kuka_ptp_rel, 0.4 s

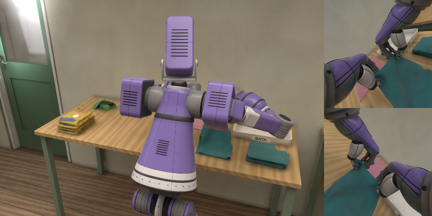R joints 71 55 -51 123 51 -71 39, 484 -146 174, 2 7 -100, 93 36 4, 2, tips 16 42 122, 22 59 125, 4 60 125, -13 56 122. L joints 97 25 -83 112 42 -75 67, 484 -55 171, 1 -6 -100, -92 39 -3, 6, tips 16 -42 122, 21 -63 125, 4 -62 125, -13 -59 122. Torso joints 454. Base. Camera -1021 -357 879, 85 34 -39, 37 -93 -1

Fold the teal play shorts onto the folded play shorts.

R: PTP_REL {A1 6.96, A2 0.76, A3 1.77, A4 2.38, A5 6.84, A6 -5.92, A7 1.20}
R: GRIP(0.4)
L: PTP_REL {A1 5.18, A2 -0.40, A3 3.94, A4 1.99, A5 6.71, A6 -4.86, A7 -0.37}
L: GRIP(0.0)
